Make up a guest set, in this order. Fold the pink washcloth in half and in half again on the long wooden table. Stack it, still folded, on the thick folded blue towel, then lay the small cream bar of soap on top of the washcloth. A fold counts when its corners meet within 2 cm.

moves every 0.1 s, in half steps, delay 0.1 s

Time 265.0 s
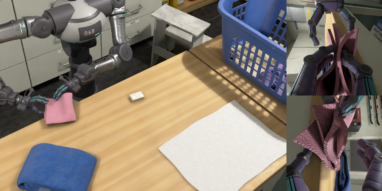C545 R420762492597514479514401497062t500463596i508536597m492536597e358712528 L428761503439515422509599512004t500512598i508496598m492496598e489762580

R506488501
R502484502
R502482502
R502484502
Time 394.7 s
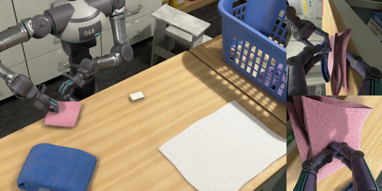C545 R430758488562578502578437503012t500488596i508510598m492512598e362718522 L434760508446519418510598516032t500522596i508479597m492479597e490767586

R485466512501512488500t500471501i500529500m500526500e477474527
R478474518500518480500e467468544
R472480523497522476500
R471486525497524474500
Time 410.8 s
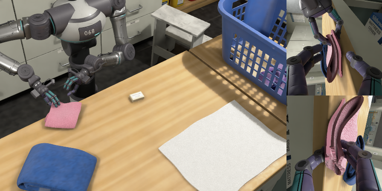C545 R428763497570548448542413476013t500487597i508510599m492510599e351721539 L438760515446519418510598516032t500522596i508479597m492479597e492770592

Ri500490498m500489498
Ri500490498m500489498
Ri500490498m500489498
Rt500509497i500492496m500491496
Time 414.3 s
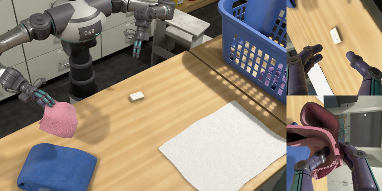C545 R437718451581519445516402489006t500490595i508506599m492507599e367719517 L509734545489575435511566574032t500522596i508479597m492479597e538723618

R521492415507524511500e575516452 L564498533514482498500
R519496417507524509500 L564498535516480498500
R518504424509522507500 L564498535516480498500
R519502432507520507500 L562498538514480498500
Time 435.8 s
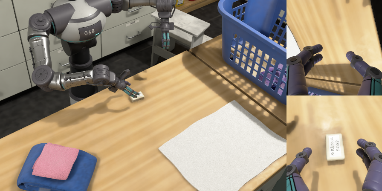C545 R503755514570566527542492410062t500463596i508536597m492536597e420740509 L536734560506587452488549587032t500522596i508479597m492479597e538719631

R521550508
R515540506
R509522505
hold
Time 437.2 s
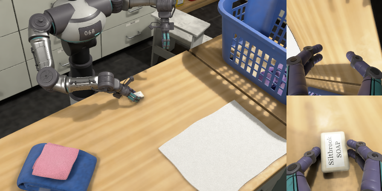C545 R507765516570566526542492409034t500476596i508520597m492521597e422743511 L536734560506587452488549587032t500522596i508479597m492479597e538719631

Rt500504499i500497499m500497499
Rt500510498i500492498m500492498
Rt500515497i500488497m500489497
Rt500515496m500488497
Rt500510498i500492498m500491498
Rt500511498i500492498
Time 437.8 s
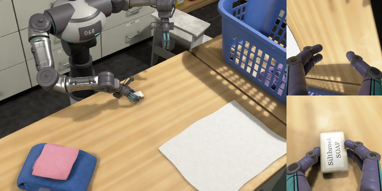C545 R507765516570566527542492409031t500477596i508519597m492520597e422743511 L536734560506587452488549587032t500522596i508479597m492479597e538719631

Rt500512497i500491498m500489497
Rt500514496i500489497m500488497
Rt500515496
R500486500e502500500
R500458500e504488496
R495436494500504500500t500512497i500493498m500489497e501474490
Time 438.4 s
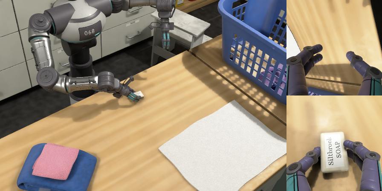C545 R507762516570567527542492409030t500478596i508517596m492520597e423742511 L536734560506587452488549587032t500522596i508479597m492479597e538719631

R488430485500508500500t500510498i500494499m500490498
R479436474502516502500
R468444461502524502500
R460450450502532502500m500490497
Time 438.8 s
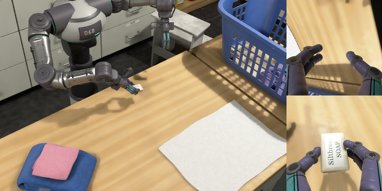C545 R503748510572567519531493405030t500477596i508517597m492520597e419735507 L536734560506587452488549587032t500522596i508479597m492479597e538719631

R456456442504536502500e460480486
R453462439506536499500e457482489
R451468437506536499500e453474489
R451470437506538499500
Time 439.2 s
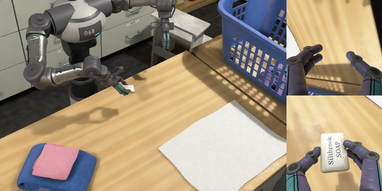C545 R495741499574567504509497400030t500477596i508517597m492520597e410730505 L536734560506587452488549587032t500522596i508479597m492479597e538719631

R451476437506538499500
R451480437506538501500
R453482439508538503500
R453482439506538503500e478490500
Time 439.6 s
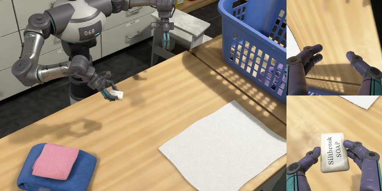C545 R484736485573567487481501402030t500477596i508517597m492520597e402726504 L536734560506587452488549587032t500522596i508479597m492479597e538719631

R453484439504538504500
R456488442502536504500
R456488442500538502500
R456488442498538502500
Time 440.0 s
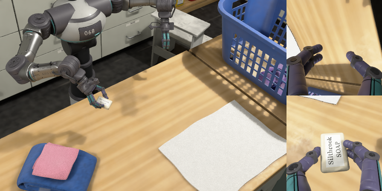C545 R473733470564570467451504413030t500477596i508517597m492520597e398723504 L536734560506587452488549587032t500522596i508479597m492479597e538719631

R456490442498538502500
R458492444498538502500e496496500
R458492444496538500500e500502500
R458494442496538500500e500496500
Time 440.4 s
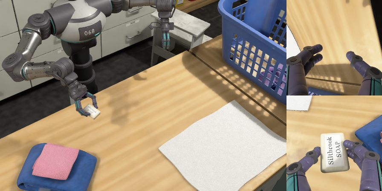C545 R465731459553570452431502427030t500477596i508517597m492520597e397722504 L536734560506587452488549587032t500522596i508479597m492479597e538719631

R456494442496538498500e500496500
R456496442494538499500e500494500
R458500442494538499500e508492497
R457502440496538500500e514494498
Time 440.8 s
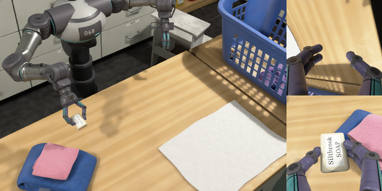C545 R456730446538567437414500449030t500477596i508517597m492520597e397721504 L536734560506587452488549587032t500522596i508479597m492479597e538719631

R459510440496538502500e522496498
R462516442496538504500e532498497
R462524442499536506500
R464528446499536508500
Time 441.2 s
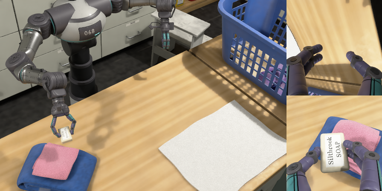C545 R446734432515567427403497478030t500477596i508517597m492520597e404720503 L536734560506587452488549587032t500522596i508479597m492479597e538719631

R469528451499534508500t500512497i500493498m500489497
R476520464499524506500t500514496i500492498m500488497
R486508483498512504500m500487496
R496502496t500512497i500493498m500489497
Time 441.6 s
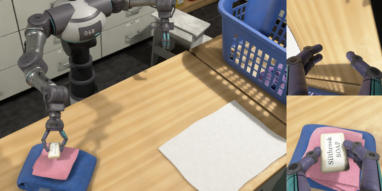C545 R440738424499566425400493495030t500478596i508517597m492520597e413718504 L536734560506587452488549587032t500522596i508479597m492479597e538719631

Rt500510498i500495499m500490498
hold
R500506502
R500520502
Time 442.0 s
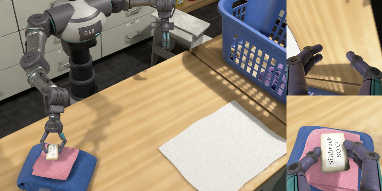C545 R440738424498566425400492496030t500478596i508518597m492520597e413719504 L536734560506587452488549587032t500522596i508479597m492479597e538719631

R500526502
R498526504
R499522506
R499518506
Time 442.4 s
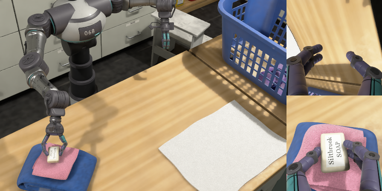C545 R440743425498566425400492496030t500478596i508518597m492520597e411722504 L536734560506587452488549587032t500522596i508479597m492479597e538719631

R500510504
R498504502
hold
hold
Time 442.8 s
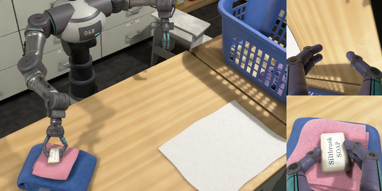C545 R440745426498566425400492495030t500478596i508518597m492520597e410722504 L536734560506587452488549587032t500522596i508479597m492479597e538719631

hold
R500500500t500505499i500497499m500495499
R500502500t500499500i500499500m500499500
R500504500i500501500m500501500
hold
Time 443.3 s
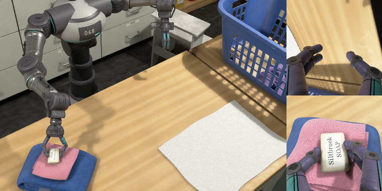C545 R440746426498566425400492496032t500476596i508518597m492521597e410723504 L536734560506587452488549587032t500522596i508479597m492479597e538719631

Rt500499500i500502500m500501500
Ri500502500m500501500
R500500500t500495500i500507500m500505500
Rt500492500i500514500m500508500
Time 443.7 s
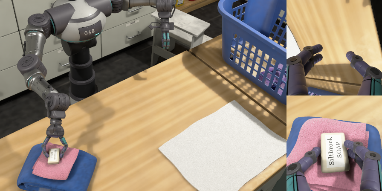C545 R440746426498566425400492496035t500475596i508519597m492523597e410723504 L536734560506587452488549587032t500522596i508479597m492479597e538719631

Rt500494500i500515499
Rt500497500i500510499
Ri500502500m500502499
Ri500498500
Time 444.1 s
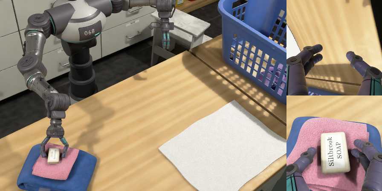C545 R440746425498566425400492496051t500469596i508533596m492530597e410723504 L536734560506587452488549587032t500522596i508479597m492479597e538719631

Ri500497501
hold
R500496502
R499482508
R500466514
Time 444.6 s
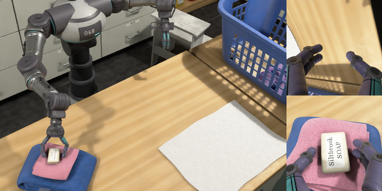C545 R440745426498566425400492496050t500469596i508530597m492530597e409722504 L536734560506587452488549587032t500522596i508479597m492479597e538719631

R500462518
R500464516
R502464516
R502464516
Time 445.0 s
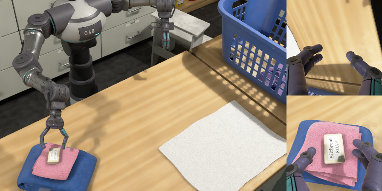C545 R440737430498566425400492496050t500469596i508530597m492530597e406719503 L536734560506587452488549587032t500522596i508479597m492479597e538719631

R500462518
R500458520
R500452522
R501446524e496484500
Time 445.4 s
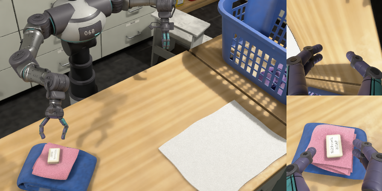C545 R441728434498566425400492496050t500469596i508530597m492530597e404716503 L536734560506587452488549587032t500522596i508479597m492479597e538719631

R501438526e498484502
R501438528
R500458518
hold
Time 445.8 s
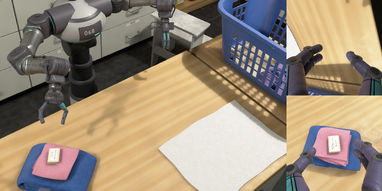C545 R441716439498566425400492496050t500469596i508530597m492530597e403712504 L536734560506587452488549587032t500522596i508479597m492479597e538719631

hold
R500500500
hold
hold
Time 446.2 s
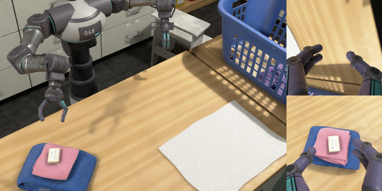C545 R441716439498566425400492496050t500469596i508530597m492530597e403712504 L536734560506587452488549587032t500522596i508479597m492479597e538719631

hold
hold
hold
hold
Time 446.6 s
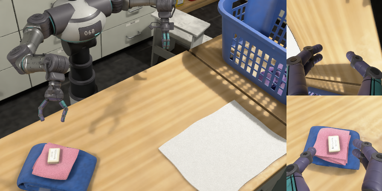C545 R441716439498566425400492496050t500469596i508530597m492530597e403712504 L536734560506587452488549587032t500522596i508479597m492479597e538719631

done
